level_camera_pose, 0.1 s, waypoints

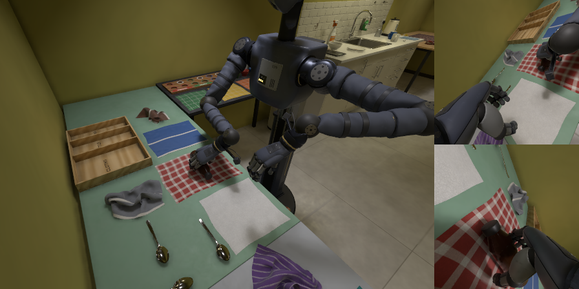R -61 708 747, -25 88 39, -85 -1 -53, 73, tips 15 3 124, 21 91 125, 4 91 125, -13 90 122, -28 91 109. L 168 528 528, 0 100 0, 99 0 14, 44, tips 15 -17 124, 21 -77 125, 4 -76 125, -12 -77 122, -27 -80 110. Base. Camera 732, 1 61 79, 100 -2 0
R485677437475588539415499447073t500500500i500500500m500500500r500500500l500500500 L542632382500600500599500514044t500500500i500500500m500500500r500500500l500500500 B500500500

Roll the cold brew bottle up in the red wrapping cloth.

R486670435475588539416500446074i500501500l500501500 L541633384500600500599500514045
